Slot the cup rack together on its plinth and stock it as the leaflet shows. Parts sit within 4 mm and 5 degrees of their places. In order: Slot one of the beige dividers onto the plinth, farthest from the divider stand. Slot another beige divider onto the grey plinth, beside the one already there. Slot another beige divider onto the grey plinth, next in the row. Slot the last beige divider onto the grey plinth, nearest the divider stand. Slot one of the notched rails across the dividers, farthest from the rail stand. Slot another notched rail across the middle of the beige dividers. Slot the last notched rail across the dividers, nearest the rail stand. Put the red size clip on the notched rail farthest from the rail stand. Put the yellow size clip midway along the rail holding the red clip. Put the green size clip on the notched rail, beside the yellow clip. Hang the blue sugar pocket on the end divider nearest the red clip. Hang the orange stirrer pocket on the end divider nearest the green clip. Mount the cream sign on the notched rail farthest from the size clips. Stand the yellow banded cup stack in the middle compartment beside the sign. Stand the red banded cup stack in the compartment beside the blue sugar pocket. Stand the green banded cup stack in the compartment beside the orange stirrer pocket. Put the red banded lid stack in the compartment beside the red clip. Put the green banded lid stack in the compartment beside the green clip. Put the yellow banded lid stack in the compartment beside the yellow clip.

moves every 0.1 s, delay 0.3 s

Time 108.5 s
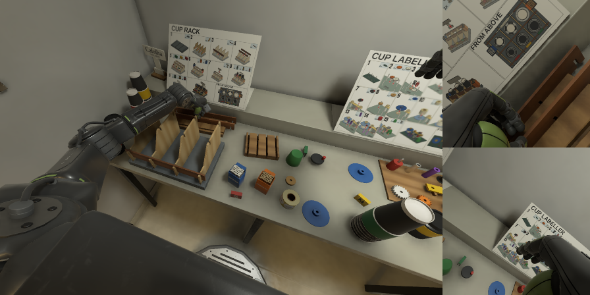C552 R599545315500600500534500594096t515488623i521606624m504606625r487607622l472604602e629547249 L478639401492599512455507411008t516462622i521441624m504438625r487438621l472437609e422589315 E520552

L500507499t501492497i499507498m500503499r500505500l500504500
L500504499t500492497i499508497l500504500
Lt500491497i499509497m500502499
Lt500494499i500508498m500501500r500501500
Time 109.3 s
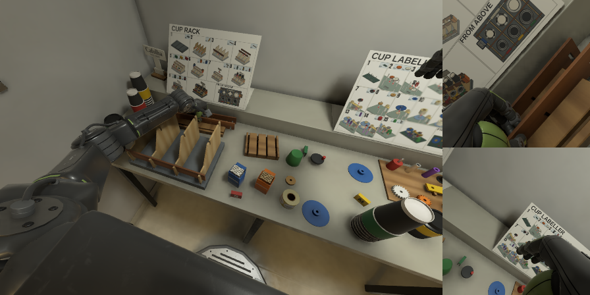C552 R599545315500600500534500594096t515488623i521606624m504606625r487607622l472604602e628547250 L479643401493599512456508411002t516459622i521442625m504443623r487444621l472443609e423590315 E520552

L499501498t502484494i499513496m500503499r500501500l500501500
Lt502483493i500514495
Lt502482492i500515494m500505498r500502500
Lt502481491i499517493m500506498l500502500
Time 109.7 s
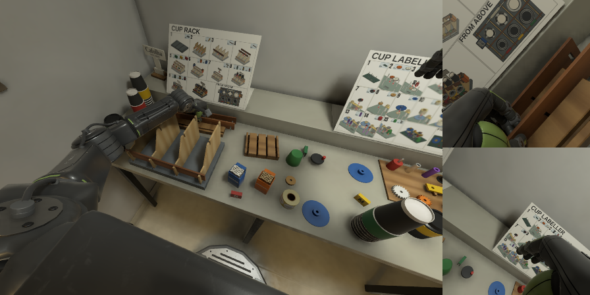C552 R599545315500600500534500594096t515488623i521606624m504606625r487607622l472604602e628547249 L479643401493599511456507410001t516459621i521442624m504443623r487444621l472443609e423590315 E520552

Lt502480491
L500498499t502479490i498518492
L499494499t502477489i499519492r500502500
L499486499t502476489i500520492m501507497r501505498
L499479499
